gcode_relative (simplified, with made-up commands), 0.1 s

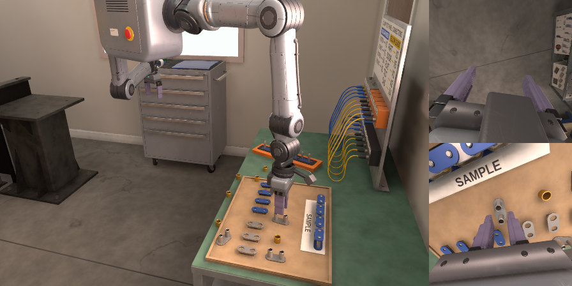R 16 -627 907, 1 0 -100, -96 -26 -1, 28. L 361 451 1007, 0 0 -100, 0 -100 0, 94. Base. Camera -777 -1092 1539, 66 63 -41, 68 -73 -2

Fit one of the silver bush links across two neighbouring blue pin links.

T1 G91 G1 X0.5 Y0.2 Z-4.1 A-0.1 B0.2 C-0.1 S28.4
